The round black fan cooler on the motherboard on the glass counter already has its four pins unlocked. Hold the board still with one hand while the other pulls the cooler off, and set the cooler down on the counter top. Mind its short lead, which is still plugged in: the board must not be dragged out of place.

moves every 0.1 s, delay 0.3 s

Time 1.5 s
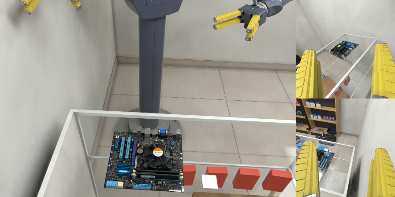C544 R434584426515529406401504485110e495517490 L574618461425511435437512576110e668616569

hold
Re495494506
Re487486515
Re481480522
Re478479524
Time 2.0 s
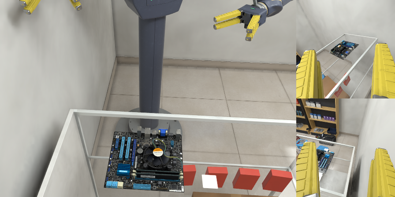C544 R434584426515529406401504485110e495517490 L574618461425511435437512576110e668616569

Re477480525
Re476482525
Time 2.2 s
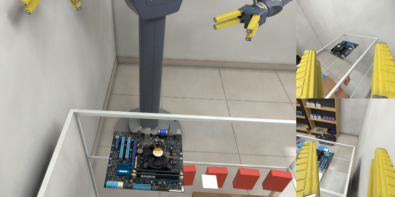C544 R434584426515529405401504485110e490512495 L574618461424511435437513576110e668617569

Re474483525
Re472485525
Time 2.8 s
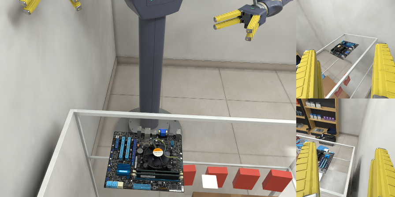C544 R434584426515529405401504486110e476503508 L574618461424511435437513576110e668617569

R510531474511513500500e551529474 L490514473505496497500
R513532473511514500500 L491514471506496497500
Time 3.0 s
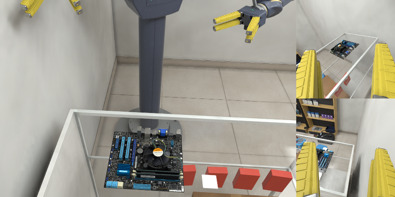C544 R435587423511533406401504489110e479504506 L573619458425513435436512576110e668616567

R513531475511514499500e543527485 L490514471506496496500
R515531477510515499500e537524490 L490514472506496496500
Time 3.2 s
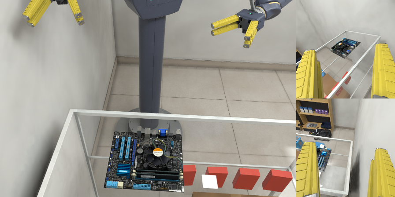C544 R437595416501541409400504500110e494512497 L571622451427517434434510575110e665609559

R517530477510515499500e535525492 L491514472505496496500
R519530478509515498500 L492515472506496496500
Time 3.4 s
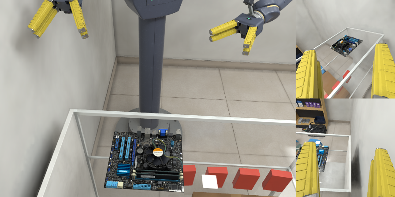C544 R440602411493548413401505511110e503518494 L568625445429522433433508573110e662603553

R521529479509515498500 L491515472506496496500
R522529480509515498500 L490514472506496496500
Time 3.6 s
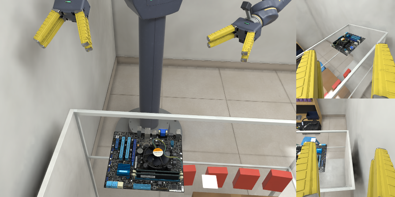C544 R444609406484555418403504522110e510523492 L566628439432526432431507572110e658598547

R525529480508515497500 L491516473506496496500
R527531480508514496500 L491516473506495496500
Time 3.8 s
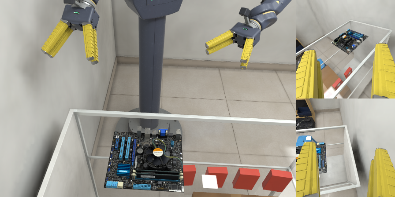C544 R448615402476560424406504533110e515528491 L565631433434531431429506571110e653593541

R524527484507511497500 L491514477505496496500
R519519488505507498500 L493509483504497497500
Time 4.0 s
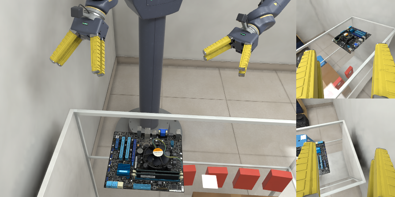C544 R454621397469565431410504543110e517530489 L563635427437535431428505569110e648589535

R517514492503505498500 L496507488503498498500
R515513492503504498500 L497507489503498498500
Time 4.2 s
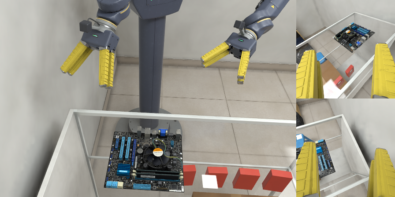C544 R459627394465570437414503551110e515530487 L561638421440540431426504567110e642586530

R515514491503503498500e496506490 L496508489503498498500
R516516491503502498500e503511491 L495508488503497497500
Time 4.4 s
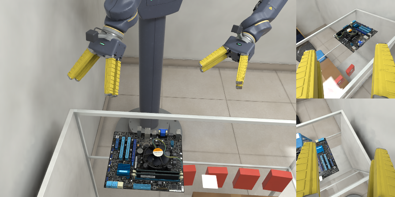C544 R463630392463571440416503555110e513531485 L560639419441542431425503566110e639584527

R519517492504501498500e509514492 L496509488503497497500
R520517491504500497500e511515493 L495508487503498498500
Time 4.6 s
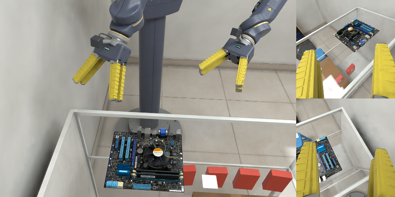C544 R465633390463573442418502557110e512531484 L559641417442544431424503565110e638584526

R522517490503499497500e511517492 L496510486504497498500
R529522488504495498500e513520492 L493514482505496497500
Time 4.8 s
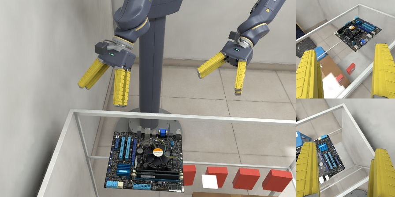C544 R470637388463575446419502558110e514535481 L558643414445547431423503564110e633581522

R536527486505491497500e514524491 L491516478506496496500
R539528486505488497500e513524491 L492519476507496495500e463497479
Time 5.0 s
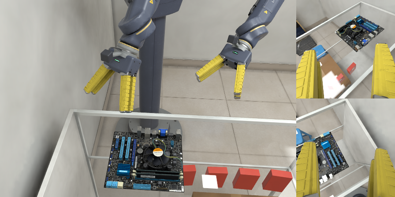C544 R475641386465577447418502558110e517539479 L558645411447550432422502562110e629581519

R538525487505485498500e510521492 L493519476508495495500e461497479
R534522489504483498500e507517493 L491518478507494495500e461501481
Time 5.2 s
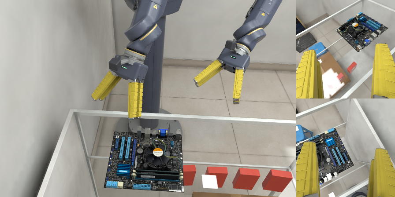C544 R480645385467579448416501555110e518541479 L556647407449553432421501561110e626581517

R533520490504482498500e504515493 L492520479507494495500e462506482
R531519491503482499500e502513493 L494521479508495495500e463511483
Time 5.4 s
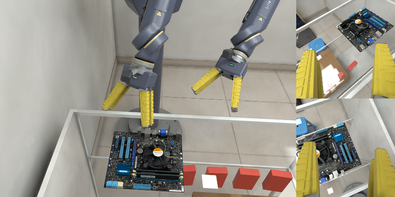C544 R490652381475582449410500544110e523549476 L554652401454560434419500558110e615581510

R529517492503482499500e500512492 L493519480508495495500e464514484
R524515494503484499500e499510493 L494518484507495495500
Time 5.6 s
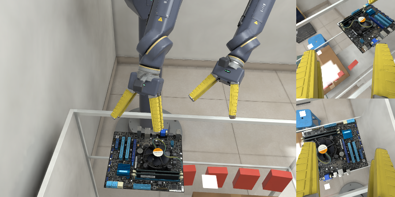C544 R496655380481584448407500536110e524551475 L553656397457563436417500555110e612582508

R520512495502487499500e498508494 L495514488505496496500
R515508497501490500500e498505495 L497510492504497497500
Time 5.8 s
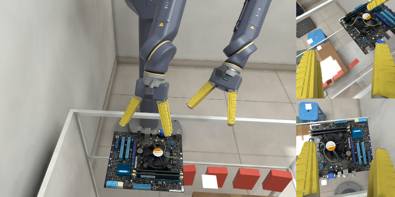C544 R504660378489585449402500520110e526556474 L551661392462570439415499552110e601587503

R511505498501493500500e498503497 L499508494502497497500
R505503499 L500504497501498498500
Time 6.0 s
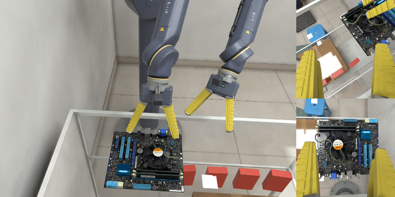C544 R508663377495586450401500510110e526558472 L550664389466573441413499550110e595590501

L499501499
hold
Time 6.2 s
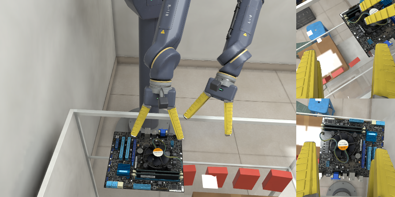C544 R511664376497587450400499505110e526559472 L550666388468575442412500548110e592591499

hold
R500503497 L497503498500501500500
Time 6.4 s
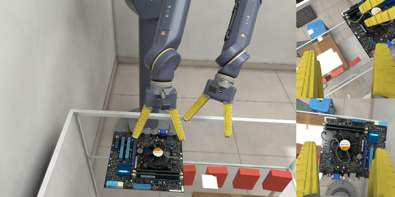C544 R511665376498587450400500504110e526559472 L550666388469576442412500547110e591591499

R500508493499500500500e504512496 L493506496
R499515489e507521494 L488512494500502500500
R499520489498501500500e508526493 L485515493500502500500e489527496
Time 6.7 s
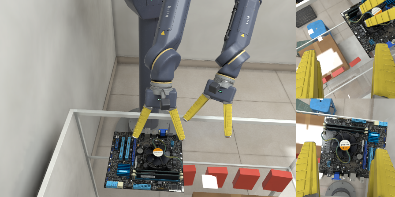C544 R511664376498587450400500504110e526560471 L550666387469576442412500547110e591592499

R499521488e508527494 L487519493500502500500
R500522490498501500500e508528495 L491520494500502500500
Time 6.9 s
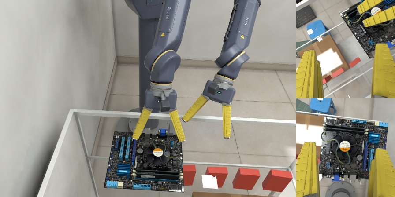C544 R511667374498586450400500504110e528564470 L548668386468576443412500548110e588596498

R500520493e508526496 L493519496e492526499
R500519495 L496518498e496521500
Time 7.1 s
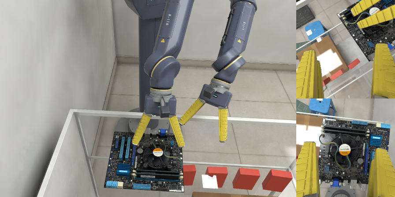C544 R511671372497586449400500505110e529570469 L545672385467576444413500550110e586602497

R501515496 L499516499e497515500
R500513498 L500513499499500500500e497510500
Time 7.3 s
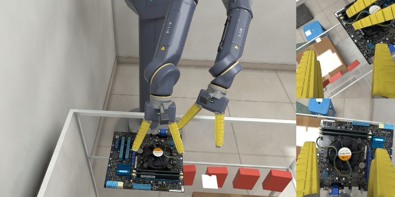C544 R511675370497585448400500505110e530573468 L543675384467576444414500551110e584605497

R500509499 L499512501
R500508499 L499514501
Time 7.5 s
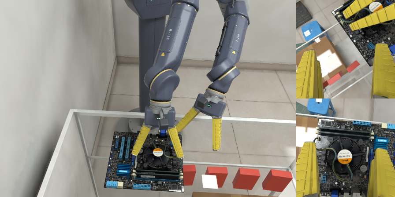C544 R511679369497585448400500505110e531578467 L542679384466576444414500551110e583610497

hold
hold
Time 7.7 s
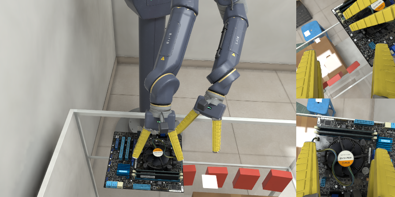C544 R511682369497585448400500505110e531580466 L543680383465575444414499551110e583612497

hold
hold
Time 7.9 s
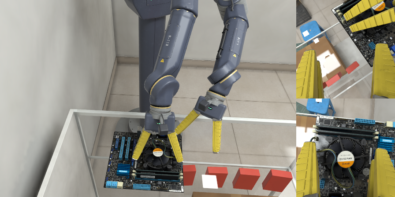C544 R511683368497585448400500505110e531581466 L543680383464575444414497551110e583613497

R500501500500500500460
R500501500500500500460
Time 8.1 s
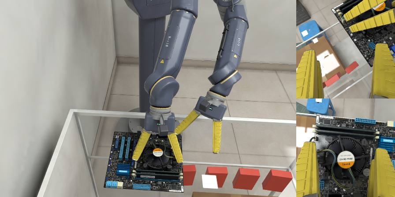C544 R511683368497585447400500505110e530581466 L543681383464575444414496550110e583613497

R500500499500500500460
R500500499
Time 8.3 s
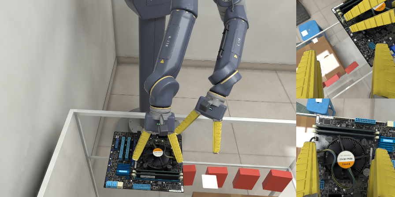C544 R511683368497585447400500505110e530581466 L543681383464575444414496550110e583613497

R500501500500500500460
R500501500500500500460
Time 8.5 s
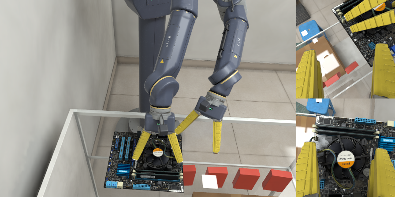C544 R511683369497585447400500505107e530581466 L543681383464575444414496550110e583613497

R500500500500500500490
R500498500500500500490
